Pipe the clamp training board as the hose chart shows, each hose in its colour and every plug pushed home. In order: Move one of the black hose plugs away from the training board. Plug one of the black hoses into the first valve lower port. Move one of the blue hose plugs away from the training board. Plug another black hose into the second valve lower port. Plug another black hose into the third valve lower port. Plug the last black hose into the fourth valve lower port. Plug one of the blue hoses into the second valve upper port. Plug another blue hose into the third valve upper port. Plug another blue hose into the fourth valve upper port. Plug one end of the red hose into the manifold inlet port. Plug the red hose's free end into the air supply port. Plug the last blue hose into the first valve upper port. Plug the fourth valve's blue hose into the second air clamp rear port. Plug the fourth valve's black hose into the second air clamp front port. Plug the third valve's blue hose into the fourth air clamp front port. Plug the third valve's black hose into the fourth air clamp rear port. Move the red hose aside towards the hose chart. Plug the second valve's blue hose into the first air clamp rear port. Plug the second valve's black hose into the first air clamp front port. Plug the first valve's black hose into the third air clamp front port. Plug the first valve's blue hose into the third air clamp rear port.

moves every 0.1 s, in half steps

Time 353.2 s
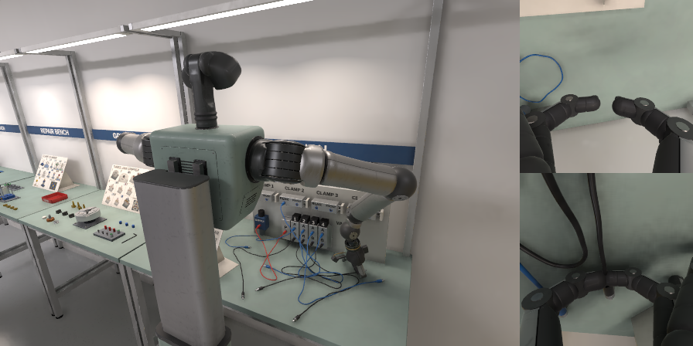C518 R597696502524596512485492599000t500492627i523597634m500504629r477580644e598574443 L417645596507600505434500575012t500515629i523397629m500486630r477397629e355554553

R502484492e501488513
R501464493e504484503
R495446496499498498500m500484490e508476489
R490426494502494499500t500506497i500497502m500489494r500498501e511462478
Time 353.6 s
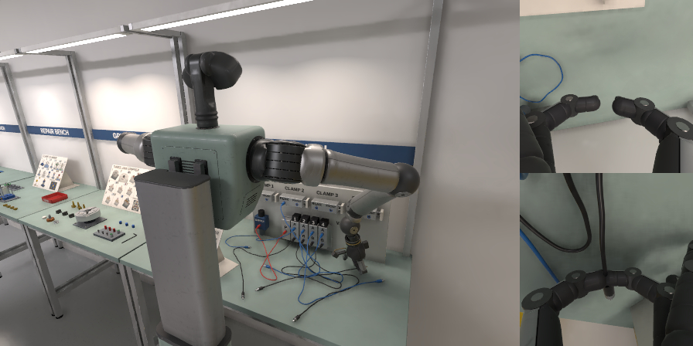C518 R597689501524596510484494599000t500492627i523590640m500504629r477578645e599570441 L417645596506600505434500575012t500515629i523397629m500486630r477397629e355554553

R484410493504490500500t500504498m500492496
R482404492505490502500t500506497i500499500m500490494r500499500
R481402490505488502500t500507496m500488493
R482402492505488502500t500509495m500486491
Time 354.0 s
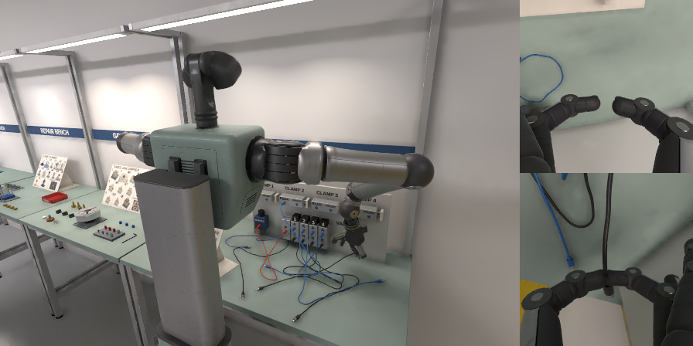C518 R593669500523596516476489597000t500492628i523587641m500504629r477576645e601560430 L417645596507600505434500575012t500515629i523397629m500486630r477397629e355554553

R479404491505488502500t500510494i500496502m500484489r500501500
R477404492506488503500t500511493i500494503m500483488
R476404493506488503500i500494503
R474404494508486502500i500495502
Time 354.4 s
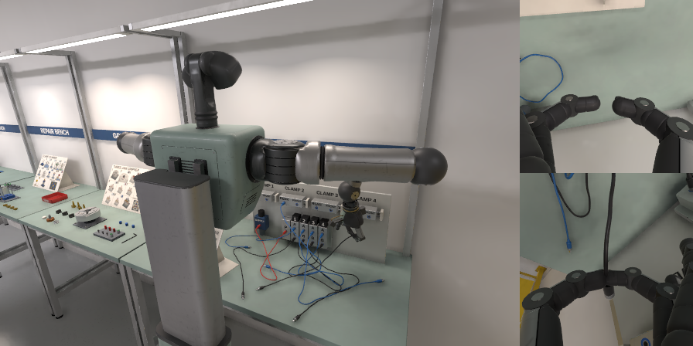C518 R588647498519595523468484593000t500492628i523583643m500504629r477578645e601553418 L417645596507600505434500575012t500515629i523397629m500486630r477397629e355554553

R470406496508486502500i500496502e495470466 Le502500503
R465408499507484505500i500496502
R461410503507482505500
R450420509510480506500
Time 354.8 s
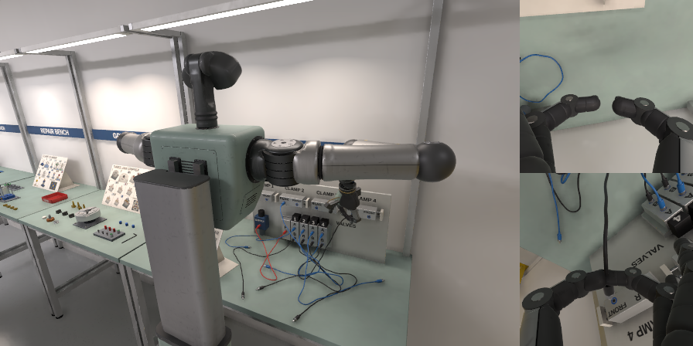C518 R580627498514594532457477587000t500492628i523578645m500504629r477578645e600548411 L417645596506600505434500575012t500515629i523397629m500486630r477397629e355554553

R437430519511478508500
R427450529511478508500
R421472539509478509500
R420494546509476511500
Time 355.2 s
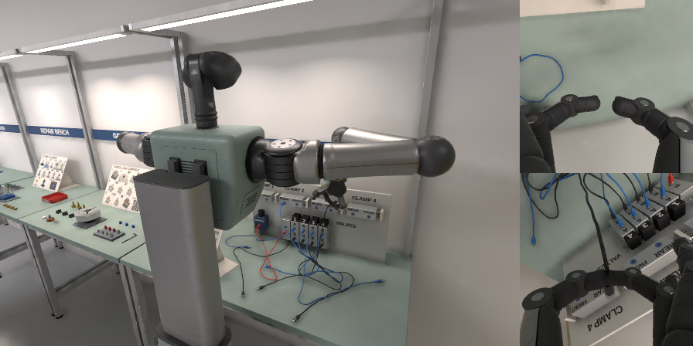C518 R564616505503591541445468577000t500492628i523578645m500504629r477578645e601545415 L417645596506600505434500575012t500515629i523397629m500486630r477397629e355554553

R425508551508474514500e506494552
R442524557504472516500
R463540562501472518500
R478554563499472519500
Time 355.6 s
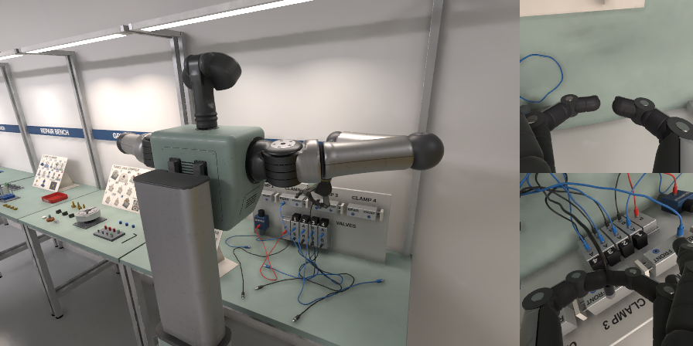C518 R551621518484590542434459563000t500492628i523578645m500504629r477578645e602546427 L417645596507600505434500575012t500515629i523397629m500486630r477397629e355554553

R487558560501474518500
R473538542511482512500
R450512521523494504500
R433504519523496501500
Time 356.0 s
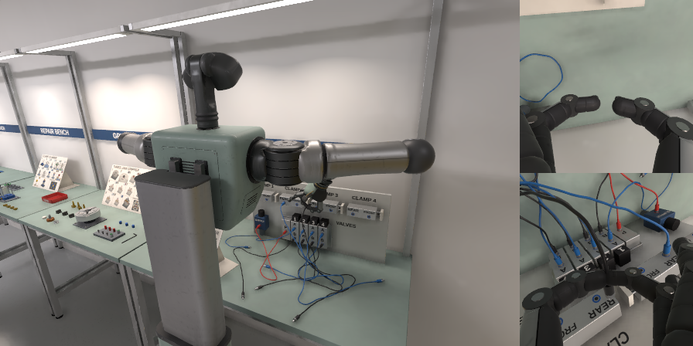C518 R544629529471585545430449550000t500492628i523578645m500504629r477577645e602552434 L418645597506600505434500575012t500515629i523397629m500486630r477397629e355554553

R432512533518490504500
R444522547510484506500t500510494m500484489e493522558
R462530551506484506500t500511493m500483488e490516560
R483530539502490504500
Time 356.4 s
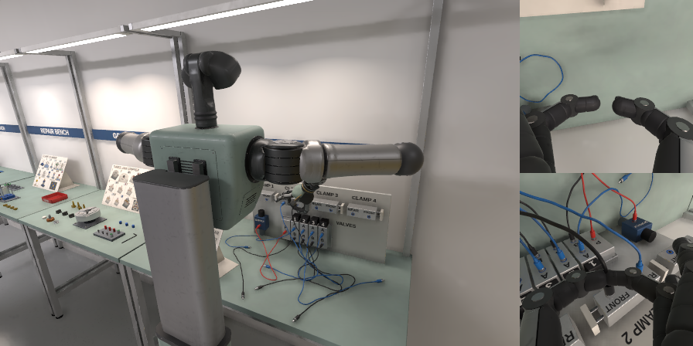C518 R532633537465580549428444540000t500492628i523578645m500504629r477577645e601556445 L417645596507600506434500575012t500515629i523397629m500486630r477397629e355554553

R500526525501496502500
R505514509t500510494m500483489
Rt500507496i500499500m500489493r500499500
Rt500504498m500492496
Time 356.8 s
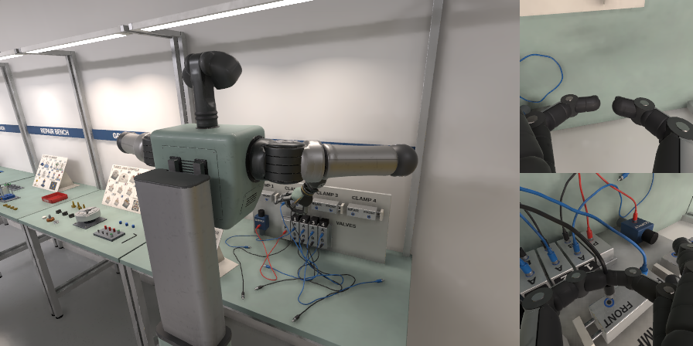C518 R532638542462579548427443537000t500492628i523577645m500504630r477577645e600558448 L417645596507600505434500575012t500515629i523397629m500486630r477397629e355554553

hold
Ri500501500r500501500
Rt500505497
hold
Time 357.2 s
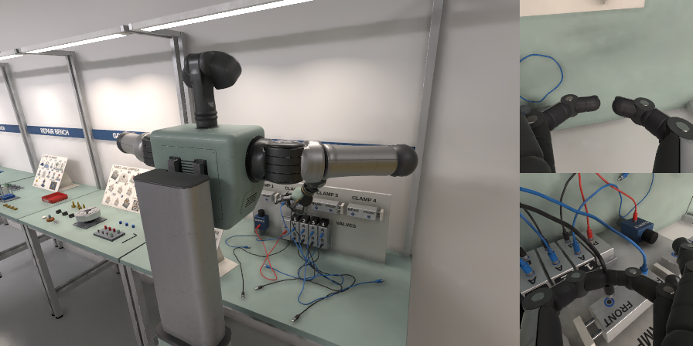C518 R532638542462579548427443537000t500492628i523578645m500504630r477578645e600558448 L417645596507600505434500575012t500515629i523397629m500486630r477397629e355554553

R501498497
hold
hold
hold
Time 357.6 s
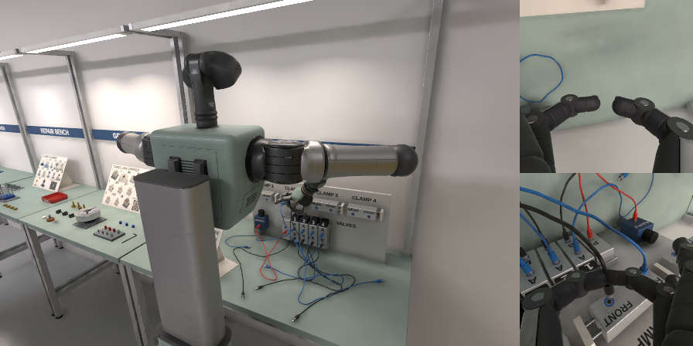C518 R532637542462579548427443537000t500492628i523578645m500504630r477578645e600558448 L417645596507600505434500575012t500515629i523397629m500486630r477397629e355554553

R508500507
R512502514
R509504513
R507504512
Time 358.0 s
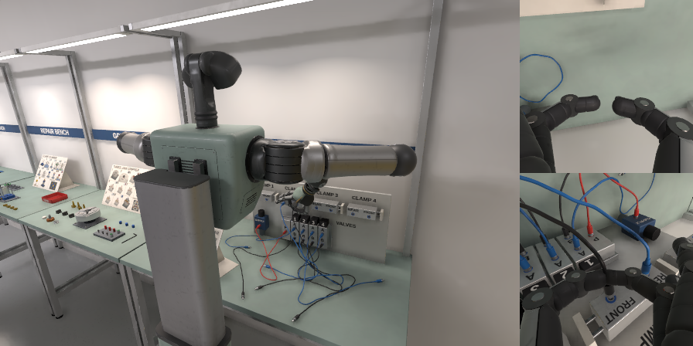C518 R534638545462579548427443537000t500492628i523578645m500504630r477578645e599558450 L417645596507600505434500575012t500515629i523397629m500486630r477397629e355554553

R506502510
R506500510
Rt500506497m500490494
Rt500507495m500488492
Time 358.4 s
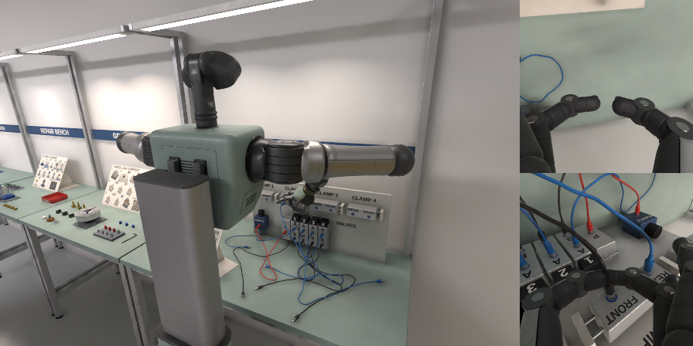C518 R534639546462579548427443537000t500492628i523578645m500504630r477578646e599559451 L417645596507600505434500575012t500515629i523397629m500486630r477397629e355554553

R505498504t500509495m500486491
Rt500510494m500485489
Rt500511492m500482487
R503494505
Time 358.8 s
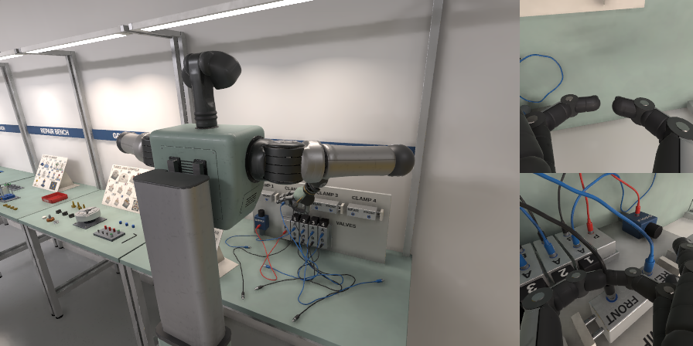C518 R534639547462579548427443537000t500492628i523578645m500504630r477578646e599559451 L417645596507600505434500575012t500515629i523397629m500486630r477397629e355554553

R503492505
R502490508
R503488510
R508490514
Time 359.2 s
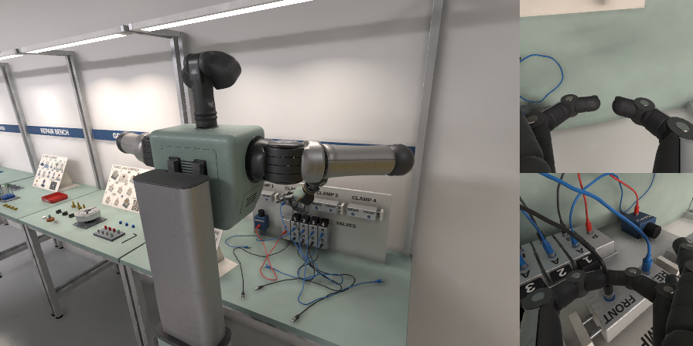C518 R534638547462579548427443537000t500492628i523578645m500504630r477578646e599558452 L417645596507600505434500575012t500515629i523397629m500486630r477397629e355554553

R511492519
R514492524
R518492529
R516494525
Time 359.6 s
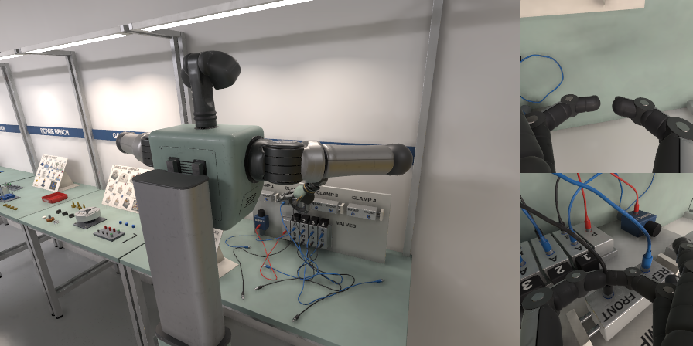C518 R535638548461580547427443537000t500492628i523578645m500504630r477578646e598558454 L417645596507600506434500575012t500515629i523397629m500486630r477397629e355554553

R516490525
R517490527t500511493
hold
hold
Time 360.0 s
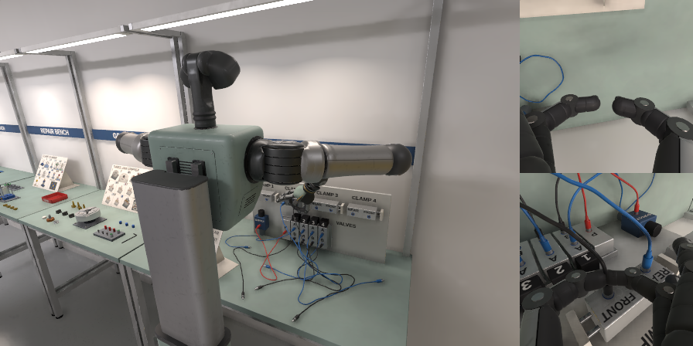C518 R535638549462580547427443537000t500492628i523578645m500504630r477578646e598559454 L417645595507600506434500575012t500515629i523397629m500486630r477397629e355554553

R509492509
R502492495
R501494493t500507495i500507497m500488492r500507496
R499494494t500499499i500517490m500500498r500517490
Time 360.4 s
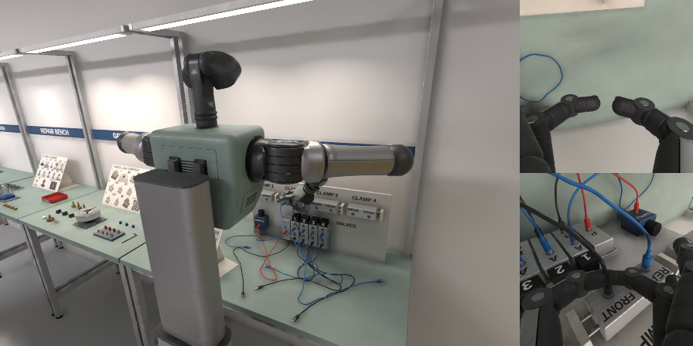C518 R535638548462579548427443537000t500492628i523579645m500504630r477579645e599559452 L418646597506600505434500575012t500515629i523397629m500486630r477397629e355554553

Rt500494501i500518489m500509501r500517490
Rt500493501i500514491m500510501r500513491
Rt500493501i500511491m500509501r500512491
Ri500507494m500505500
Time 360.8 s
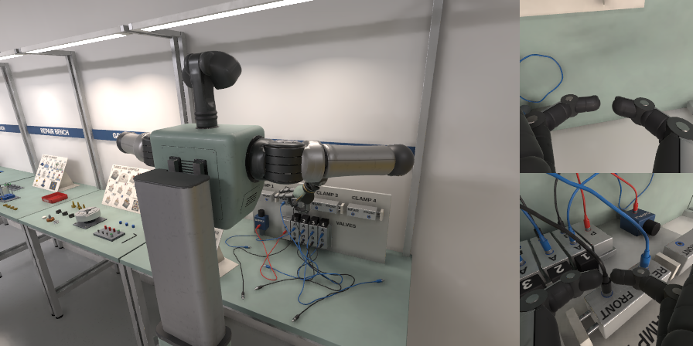C518 R534637548462579548427443537009t500486629i523598633m500513631r477597634e599559452 L417645596507600505434500575012t500515629i523397629m500486630r477397629e355554553

Rt500498500i500504496m500501500
R503498496t500500499
R503490489t500501500i500504496
R507482480i500504496
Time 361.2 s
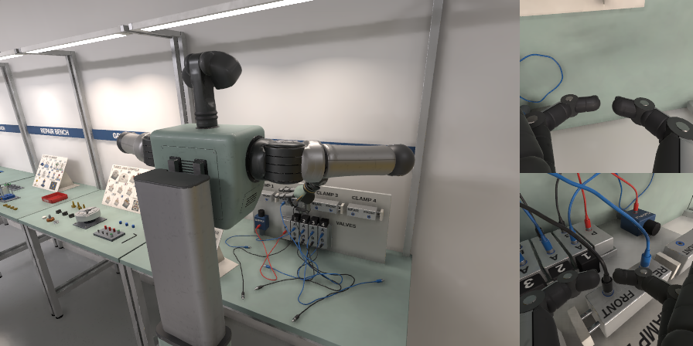C518 R535637547462579548427443537012t500484629i523599633m500514631r477603629e599558451 L417645596507600505434500575012t500515629i523397629m500486630r477397629e355554553

R518482467499504498500i500504496e508482473
R529488457500510496500
R540504444498516492500
R550524433496522489500
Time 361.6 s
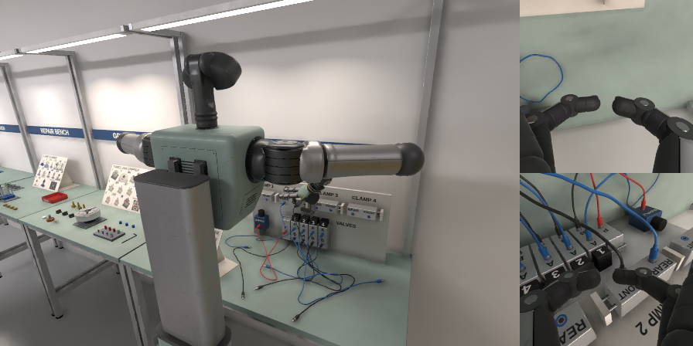C518 R541635538469581550428446543011t500485629i523599633m500514631r477603629e601556441 L417645596507600505434500575012t500515629i523397629m500486630r477397629e355554552

R554536432495526487500
R555540433495526487500i500504496
R554540436493526488500
R556542437491526487500e499502462
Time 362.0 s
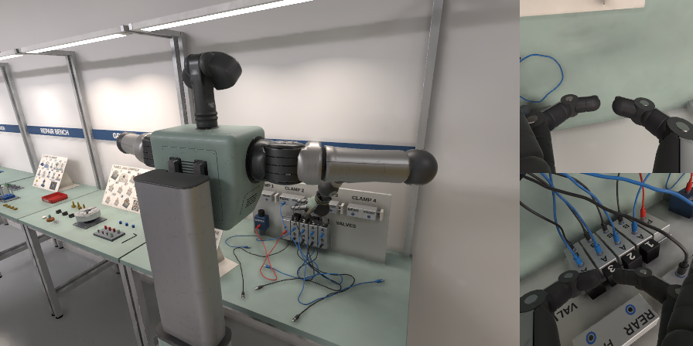C518 R553644524487585551433454559011t500485629i523598633m500514631r477603629e602558428 L417645596507600505434500575012t500515629i523397629m500486630r477397629e355554553

R557542441491526487500e500500468
R559542445491524489500i500504496e495504471
R561546446490524490500
R565546448487522489500
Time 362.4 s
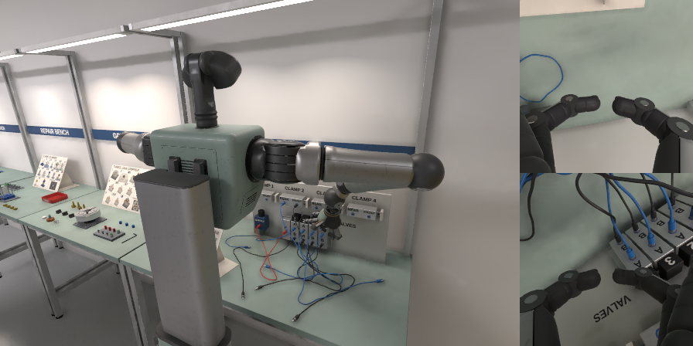C518 R567654512503589545443465574011t500485629i523598633m500514631r477603629e601558420 L417645596507600505434500575012t500515629i523397629m500486630r477397629e355554553

R568546453486522492500
R570546457484522493500i500506494
R569546460485522494500
R570544461485524494500i500504496
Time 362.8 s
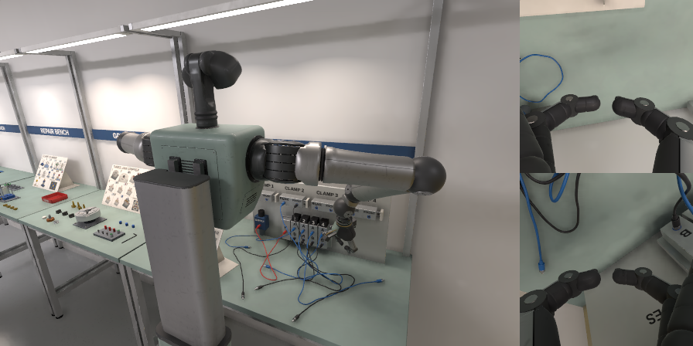C518 R582665502515593534454476586011t500485629i523599633m500514631r477603629e601560418 L417645596507600505434500575012t500515629i523397629m500486630r477397629e355554553

R572544460485526494500i500504496e502502517
R571544463486526496500
R570542466486524496500i500504496
R567544465486524499500
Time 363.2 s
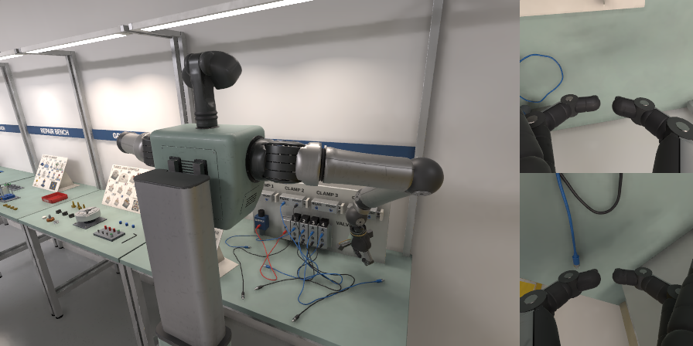C518 R599675494523595520472487595011t500485629i523598633m500514631r477603629e601561421 L417645596507600505434500575012t500515629i523397629m500486630r477397629e355554553

R558544468488522500500
R545540475490518499500
R527536483493510499500i500504496
R510528494497504499500
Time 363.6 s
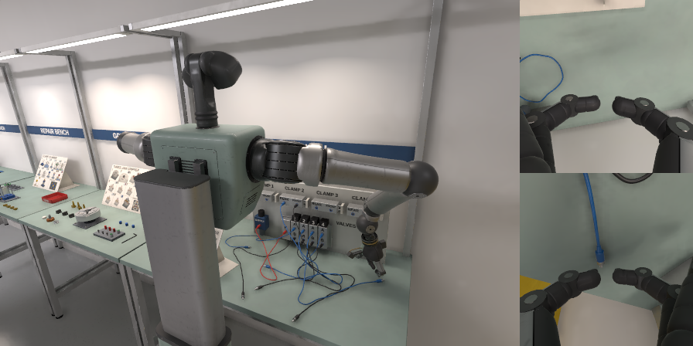C518 R609684488524597509484494599011t500485629i523598633m500514631r477603629e601565426 L418645596506600505434500575012t500515629i523397629m500486630r477397629e355554553

R503516496
hold
Ri500504496
hold
R499500498
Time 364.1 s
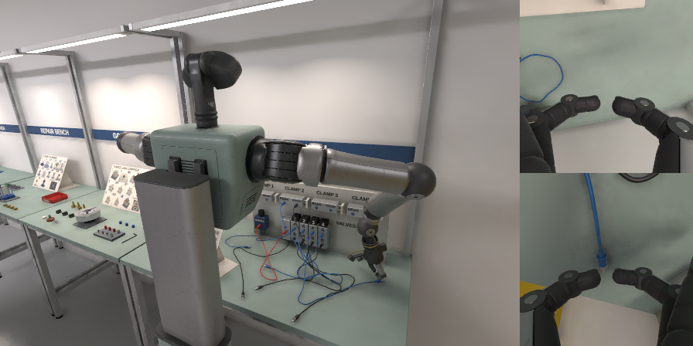C518 R609686488525596509485495599011t500485629i523598633m500514631r477603629e600566427 L417645596507600505434500575012t500515629i523397629m500486630r477397629e355554553

R499510498
R499522498i500504496
R500532496
R500534496
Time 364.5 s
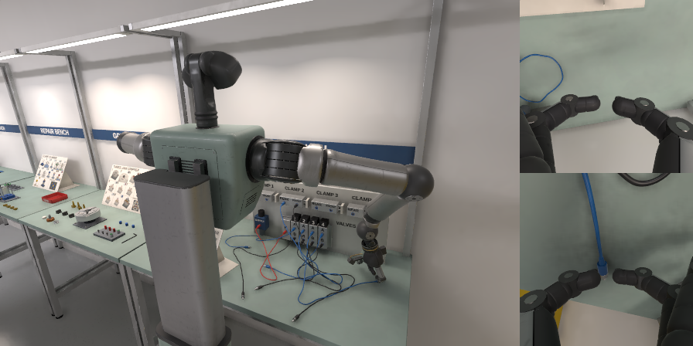C518 R610691488525596509485495599011t500485629i523597634m500514631r477603629e600568428 L417645596506600505434500575012t500515629i523397629m500486630r477397629e355554553

R499528498e497512520
R499520498
R500514500i500504496
R498512497i500504497
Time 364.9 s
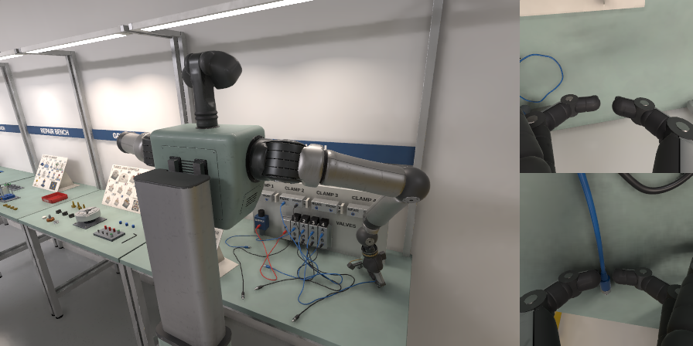C518 R610696488525596509485494599011t500485629i523598633m500514631r477603629e600570431 L417645596507600505434500575012t500515629i523397629m500486630r477397629e355554553

R498510497i500504497
Rt500502501i500504496m500496500
Rt500503501m500495500
Ri500501499
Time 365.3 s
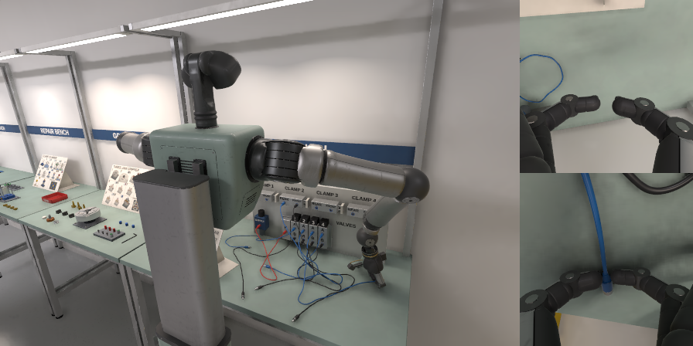C518 R610696488525596509485495599006t500487627i523602630m500511630r477603629e599571431 L417645596507600505434500575012t500515629i523397629m500486630r477397629e355554553

Rt500502502m500496501
Rt500500501m500497499r500499501
Rt500505498i500495505m500490494r500497503
Rt500509495i500494505m500483489r500494505
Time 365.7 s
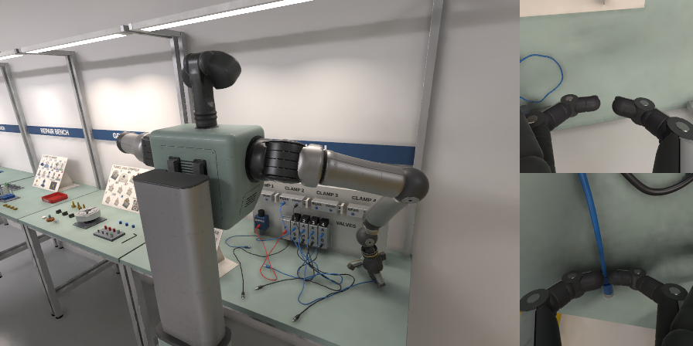C518 R610696488525596509485495599001t500489627i523602629m500507629r477602630e599571431 L417645596507600505434500575012t500515629i523397629m500486630r477397629e355554553

Rt500510495m500483489r500492506
Rt500509496i500494505r500494505
Rt500509496i500494505m500487492r500494505
Ri500494505r500493505
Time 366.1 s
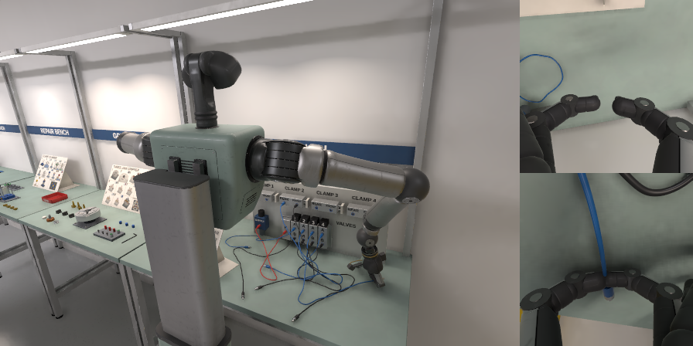C518 R610697488525596510485494599000t500492626i523601630m500503627r477595636e599571431 L417645596507600505434500575012t500515629i523397629m500486630r477397629e355554553

Ri500494505m500486491r500494504
hold
Ri500494505m500485491r500496502
R500496496r500496502
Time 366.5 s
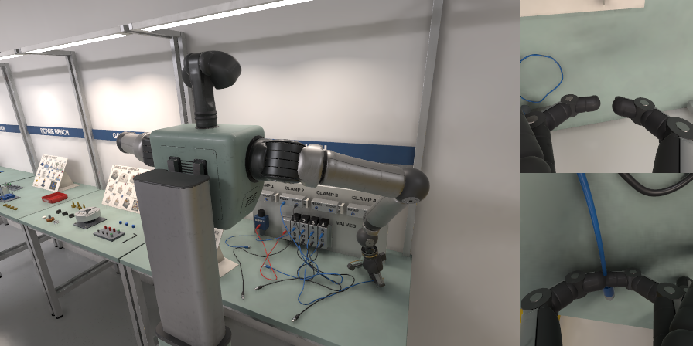C518 R610697488525596510485494599000t500492626i523601631m500504628r477589640e599571431 L417645596507600505434500575012t500515629i523397629m500486630r477397629e355554553

R500484496t500509495r500495503
R499468498497498499500t500510495i500494505m500485490r500495503
R498452501499494498500t500509496i500494505m500487492
R496440505499484498500t500505498i500493505m500492496
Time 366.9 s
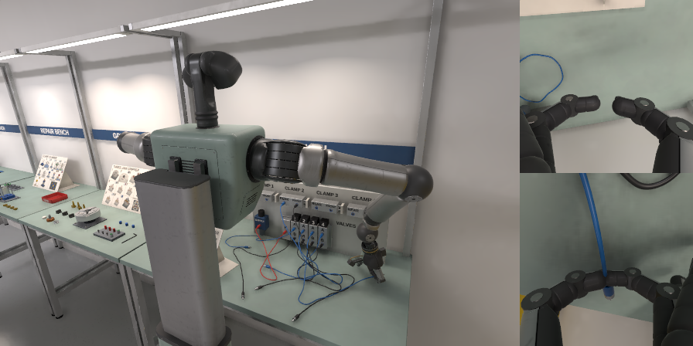C518 R609690488525596510483495598000t500492627i523594636m500504629r477582644e600568428 L418645596506600505434500575012t500515629i523397629m500486630r477397629e355554553

R493434508498474501500t500504499i500494504m500493497
R491436509497468502500t500505498m500492496
R491442509497466499500i500496502m500492495
R493446513497466499500t500507496i500496502m500490493e502474492
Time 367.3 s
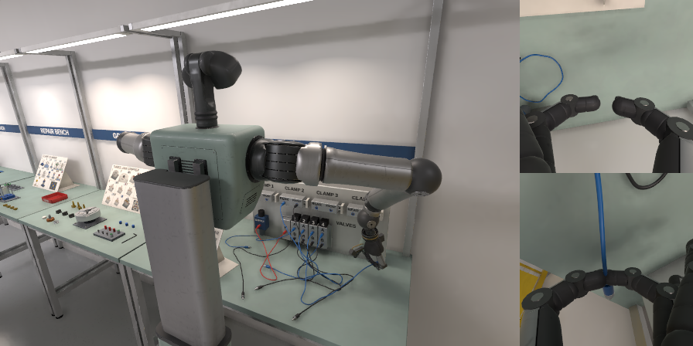C518 R608677490522597514461496592000t500492628i523588641m500504630r477581644e601561422 L417645596507600505434500575012t500515629i523397629m500486630r477397629e355554553

R493448513498468501500t500508495i500496502m500488492
R492446514498468501500t500509494i500495502m500486490r500500499
R492446514497466499500t500508496i500495502m500488492
R495444516499466498500t500509495i500495502m500486491r500499500
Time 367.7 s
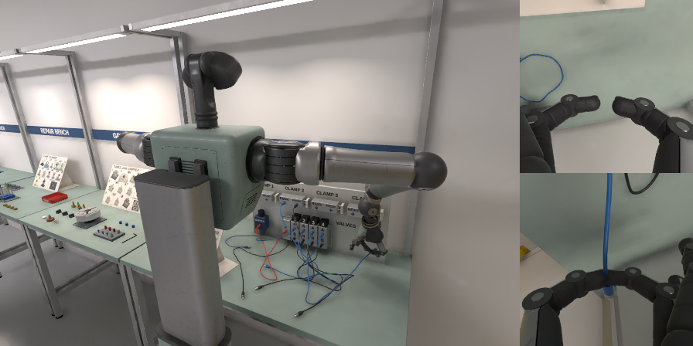C518 R606665494518597517438498579000t500492628i523582643m500504630r477581644e601556418 L417645596506600505434500575012t500515629i523397629m500486630r477397629e355554553

R495444516500468500500t500510494i500496502m500484489r500497501
R495438519499466498500t500511493m500482487
R494436517499466498500
R493432513499468498500
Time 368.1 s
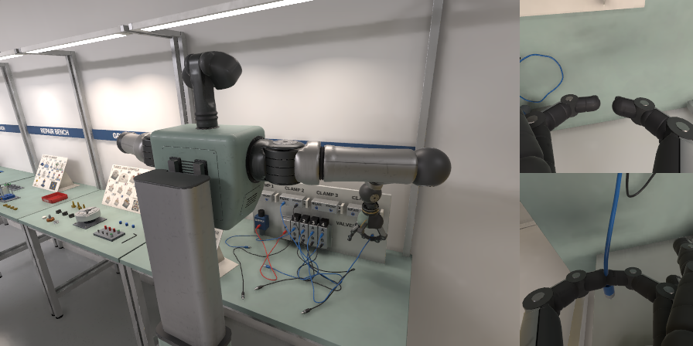C518 R605652498514597522420498560000t500492628i523578645m500504630r477578645e601553415 L417645596506600505434500575012t500515629i523397629m500486630r477397629e355554553

R489428509499468498500
R488432507499470498500
R489444504499474498500
R496466509500482500500t500509494m500485490
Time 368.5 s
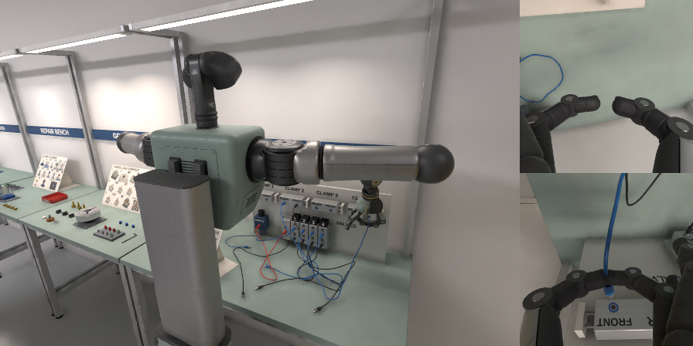C518 R603639500511597524410500543000t500492628i523578645m500504630r477578645e600550412 L417645596506600505434500575012t500515629i523397629m500486630r477397629e355554553

R504496516500492500500t500506497i500499500m500490494r500499501
R506510515t500505497m500492495e505494525
hold
R500500500500500500500t500505497i500501500
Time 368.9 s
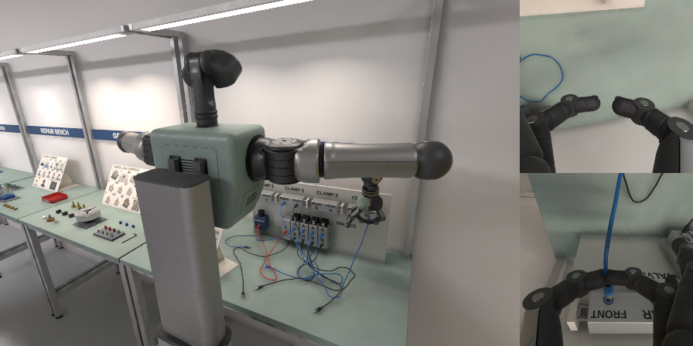C518 R603638503510597524407500537000t500492628i523576645m500504630r477577646e601549415 L418645596506600505434500575012t500515629i523397629m500486630r477397629e355553553

hold
hold
hold
hold
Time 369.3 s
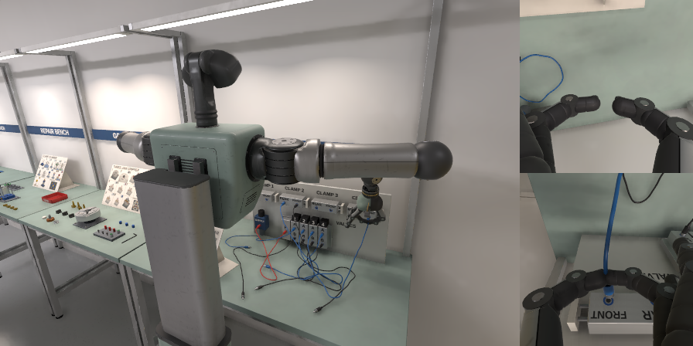C518 R603638503510597524407500537000t500492628i523578645m500504630r477577646e601549415 L417645596506600505434500575012t500515629i523397629m500486630r477397629e355553553

R497498499
hold
hold
hold
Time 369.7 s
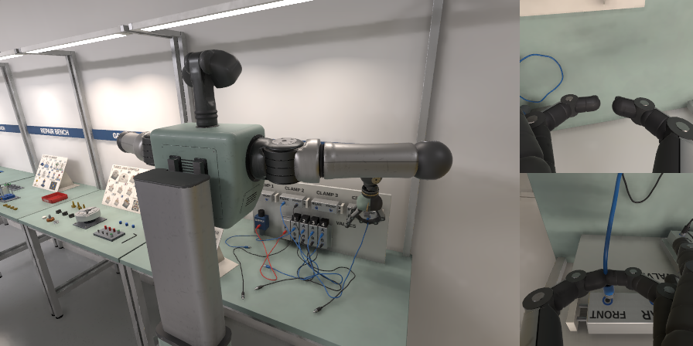C518 R603638503510597524407500537000t500492628i523578645m500504630r477577646e601549415 L417645596506600505434500575012t500515629i523397629m500486630r477397629e355553553

R505500502
R511502508
R509504511
R506504511
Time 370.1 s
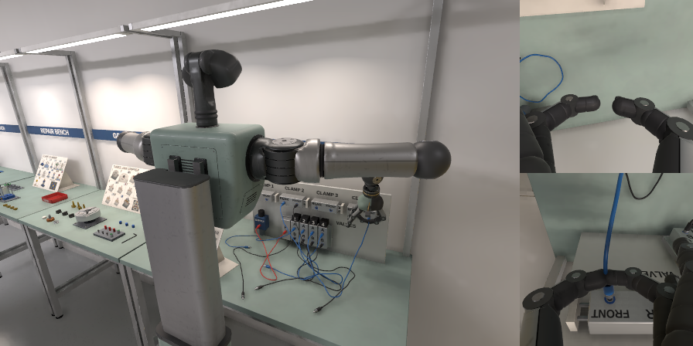C518 R605638505510597524407500537000t500492628i523578645m500504630r477577646e601549417 L417645596506600505434500575012t500515629i523397629m500486630r477397629e355553553

R506502511
R506500510
R504498507
Rt500506497m500490494r500501499
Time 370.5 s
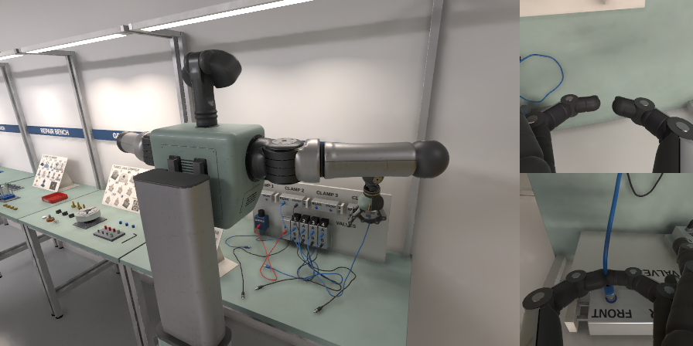C518 R606639506510597524407500537000t500492628i523578645m500504630r477577646e601549419 L417645596507600506434500575012t500515629i523397629m500486630r477397629e355553553

Rt500507495m500488492
Rt500508495m500486491
Rt500510493m500483488
R496494505t500511493m500482487
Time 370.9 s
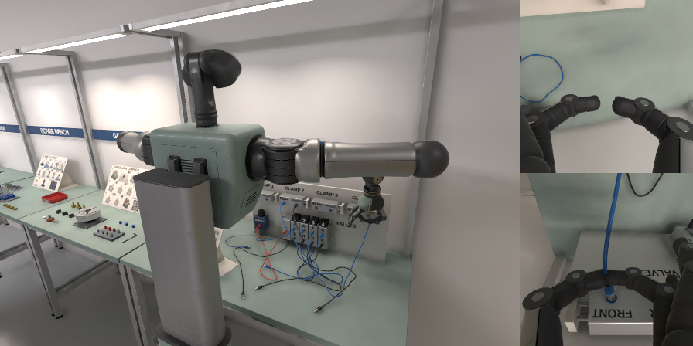C518 R606639507510597524407500537000t500492628i523578645m500504630r477578645e601549419 L417645596506600505434500575012t500515629i523397629m500486630r477397629e355553553

R492492507
R492492507
R492492507
R496492509
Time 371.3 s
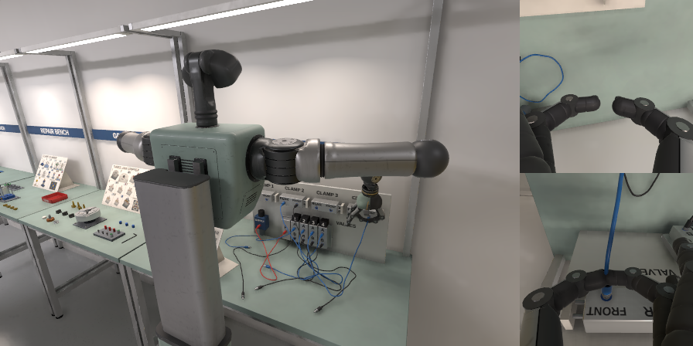C518 R604638507510597523407500538000t500492628i523578645m500504630r477578645e602549420 L418645596506600505434500575012t500515629i523397629m500486630r477397629e355553553

R500494512
R505494518
R509494525
R510494531
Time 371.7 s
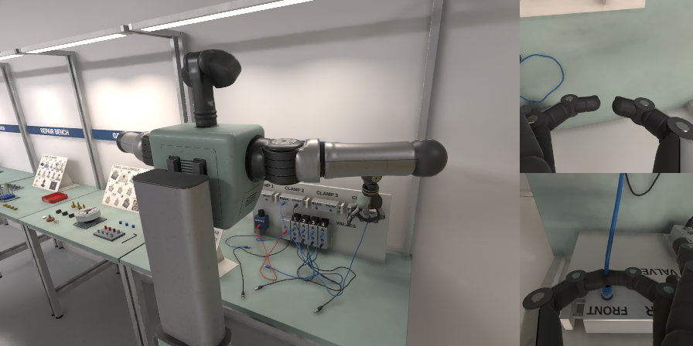C518 R605638508510597523407500538000t500492628i523578645m500504630r477578645e602549422 L417645596507600506434500575012t500515629i523397629m500486630r477397629e355553553

R512492534
R510494531
R510490531
R510490531
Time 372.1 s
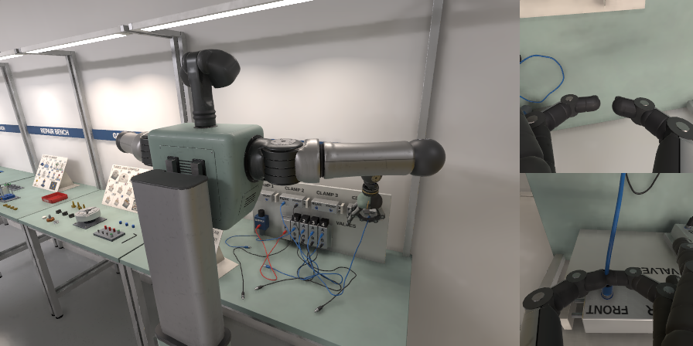C518 R606639509509597522407500538000t500493628i523578645m500504630r477578645e602549424 L417645595507600506434500575012t500515629i523397629m500486630r477397629e355553553

hold
hold
R501490513
R495492498
R494494497t500507495i500506497m500488491r500506497
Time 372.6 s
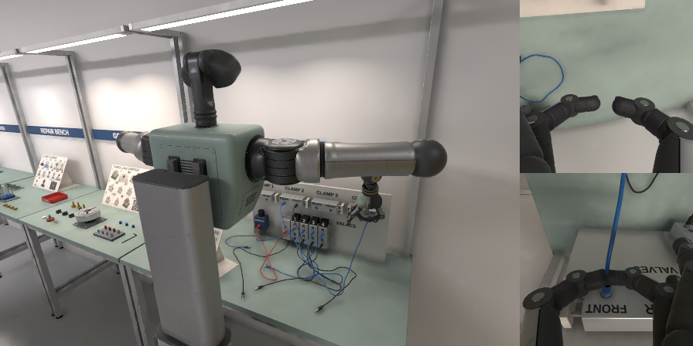C518 R605638509510597524407500538000t500492628i523578645m500504630r477578645e602549422 L417645596506600505434500575012t500515629i523397629m500486630r477397629e355553553

R495494498t500499499i500514492m500500498r500517491
Rt500493501i500523485m500508501r500519488
Rt500493501m500510501r500515490
R497494499t500493501m500509501r500511491
